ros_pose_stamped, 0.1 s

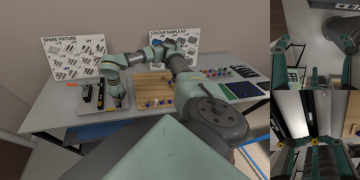R 399 -212 71, 0 0 -100, -95 -31 0, 18, tips 0 -17 145, 14 9 145, -15 9 145. L 307 333 323, 0 0 -100, 0 -100 0, 142, tips 0 82 147, 71 -41 147, -71 -41 147. Base. Head -43 49. Camera 83 -53 553, 48 -45 -75, -68 -74 0
right_pose: {position: {x: 0.3992, y: -0.2125, z: 0.0712}, orientation: {x: -0.808, y: 0.589, z: 0.002, w: 0.001}}
right_gripper: {position: 0.0179}
right_thumb: {thumb_x: 0.0000, thumb_y: -0.0172, thumb_z: 0.1453}
right_index: {index_x: 0.0137, index_y: 0.0090, index_z: 0.1453}
right_middle: {middle_x: -0.0145, middle_y: 0.0093, middle_z: 0.1449}
left_pose: {position: {x: 0.3071, y: 0.3328, z: 0.3233}, orientation: {x: 1.000, y: 0.001, z: 0.000, w: 0.001}}
left_gripper: {position: 0.1421}
left_thumb: {thumb_x: 0.0000, thumb_y: 0.0820, thumb_z: 0.1466}
left_index: {index_x: 0.0711, index_y: -0.0410, index_z: 0.1465}
left_middle: {middle_x: -0.0711, middle_y: -0.0410, middle_z: 0.1465}
base: {forward: 0.0000, left: 0.0000, turn_left: 0.000}
head: {pan: -0.744, tilt: 0.851}

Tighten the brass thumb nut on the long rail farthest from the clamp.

right_pose: {position: {x: 0.3991, y: -0.2123, z: 0.0722}, orientation: {x: -0.614, y: 0.789, z: 0.002, w: 0.001}}
right_gripper: {position: 0.0034}
right_thumb: {thumb_x: 0.0000, thumb_y: 0.0064, thumb_z: 0.1312}
right_index: {index_x: -0.0141, index_y: -0.0088, index_z: 0.1243}
right_middle: {middle_x: 0.0117, middle_y: -0.0104, middle_z: 0.1239}
left_pose: {position: {x: 0.3070, y: 0.3330, z: 0.3233}, orientation: {x: 1.000, y: 0.001, z: 0.000, w: 0.001}}
base: {forward: 0.0000, left: 0.0001, turn_left: 0.000}
